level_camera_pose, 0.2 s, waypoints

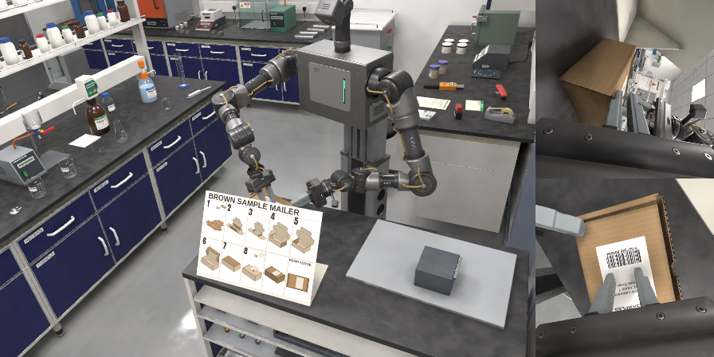R -87 1021 1416, 28 93 -24, -71 3 -70, 30. L 11 1019 1391, -92 23 -32, -21 -97 -8, 9. Base. Camera 1995, -5 54 84, 100 9 0
R478755604528593476429503430030 L503755598408523468479403492009 B500500500

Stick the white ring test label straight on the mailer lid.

R479756603528593476429503430030 L503756598408524469477403491010
